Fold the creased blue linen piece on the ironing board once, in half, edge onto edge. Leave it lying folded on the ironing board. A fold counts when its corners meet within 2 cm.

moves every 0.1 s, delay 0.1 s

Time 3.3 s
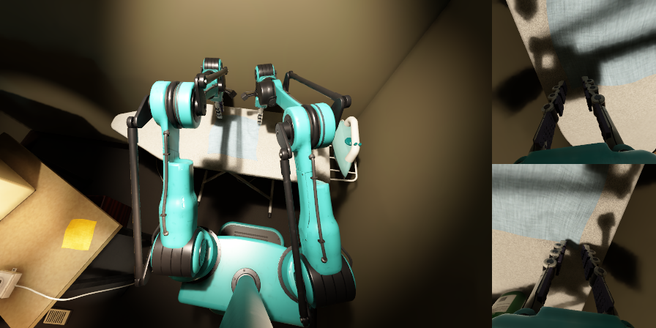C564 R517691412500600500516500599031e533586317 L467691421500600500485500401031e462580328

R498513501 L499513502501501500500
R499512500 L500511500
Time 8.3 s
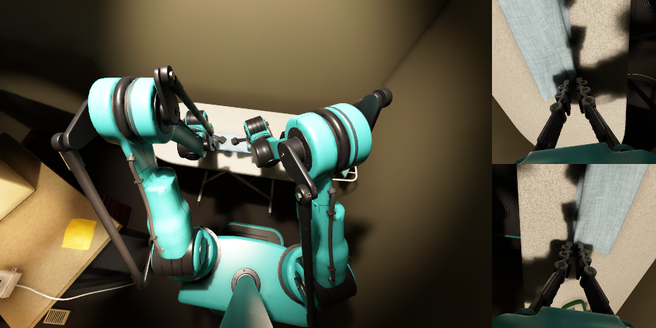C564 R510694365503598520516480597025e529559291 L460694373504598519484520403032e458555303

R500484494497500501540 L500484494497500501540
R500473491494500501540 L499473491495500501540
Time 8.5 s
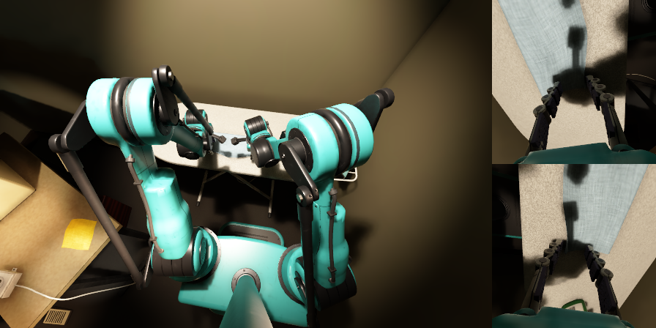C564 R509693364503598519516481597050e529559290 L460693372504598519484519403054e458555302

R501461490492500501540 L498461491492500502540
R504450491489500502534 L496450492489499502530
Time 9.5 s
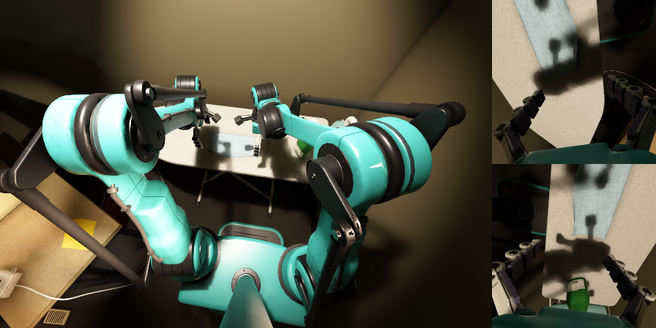C563 R513669362500600500517500599116e536551278 L456669371500600500484500401116e457548287

hold
hold
hold
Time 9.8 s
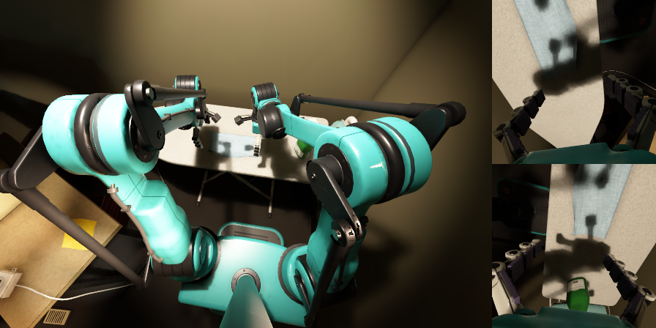C564 R513669362500600500517500599116e536551278 L456669372500600500484500401116e457548287

hold
hold
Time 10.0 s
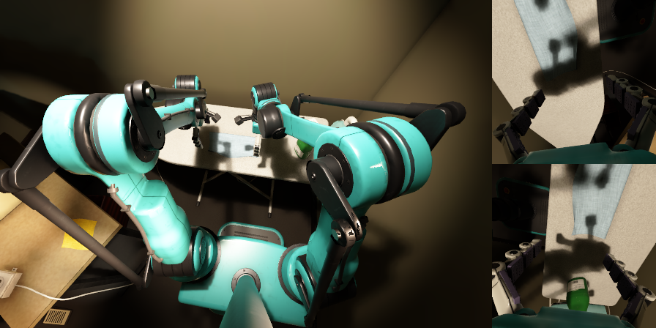C564 R513669362500600500517500599116e536551278 L456669372500600500484500401116e457548287

hold
hold
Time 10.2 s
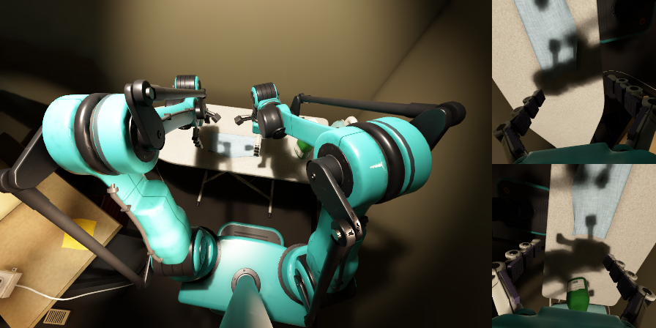C564 R513669362500600500517500599116e536551278 L456669372500600500484500401116e457548287

hold
hold
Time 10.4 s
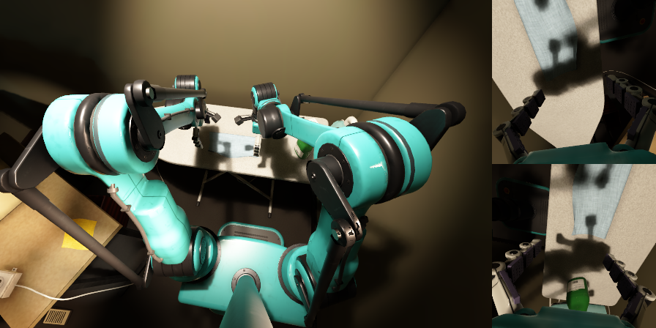C564 R513669362500600500517500599116e536551278 L456669372500600500484500401116e457548287

hold
hold
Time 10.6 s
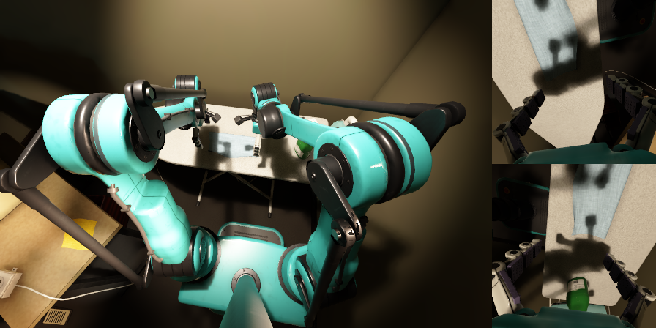C564 R513669362500600500517500599116e536551278 L456669372500600500484500401116e457548287

done
